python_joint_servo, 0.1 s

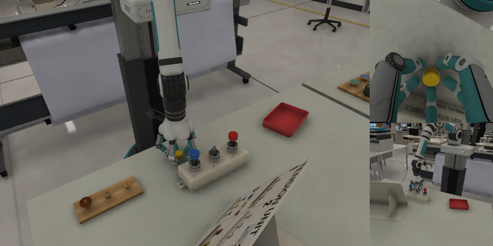R joints 15 63 91 0 26 -82, 588 -142 20, 1 0 -100, 40 92 0, 42, tips 0 -29 146, 27 -9 147, 17 23 147, -17 23 146, -27 -9 147. Torso joints 865. Camera 1174 -367 628, -73 31 -61, 43 90 -5
arm.servo_j([0.266, 1.094, 1.594, 0.007, 0.447, -1.428])
arm.gripper.move(0.042)
arm.move_thumb(0.000, -0.029, 0.146)
arm.move_index(0.027, -0.009, 0.147)
arm.move_middle(0.017, 0.023, 0.147)
arm.move_ring(-0.017, 0.023, 0.146)
arm.move_little(-0.027, -0.009, 0.147)
torso.move(0.865)

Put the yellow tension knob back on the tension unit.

arm.gripper.move(0.028)
arm.move_thumb(0.000, -0.021, 0.146)
arm.move_index(0.019, -0.006, 0.147)
arm.move_middle(0.012, 0.016, 0.147)
arm.move_ring(-0.012, 0.017, 0.146)
arm.move_little(-0.019, -0.006, 0.147)
